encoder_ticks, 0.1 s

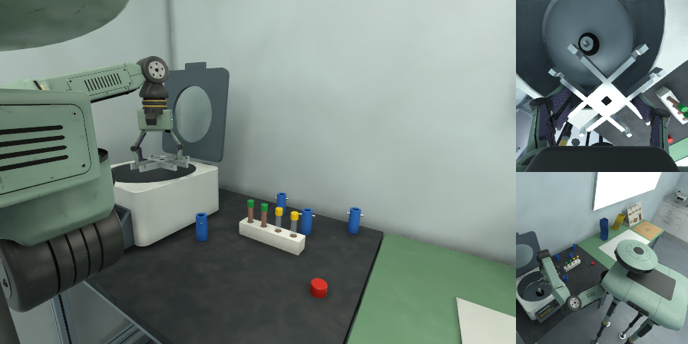R joints -83 108 69 101 67 106 120, 624 213 205, 0 -1 -100, 57 -82 0, 97. Torso joints 615. Base. Camera 68 -323 385, 89 36 -27, 38 -92 2
1107,3276,2829,3201,2808,3257,3410,97,615,0,0,2048

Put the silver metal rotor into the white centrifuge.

1127,3271,2849,3144,2839,3260,3455,87,616,0,0,2048
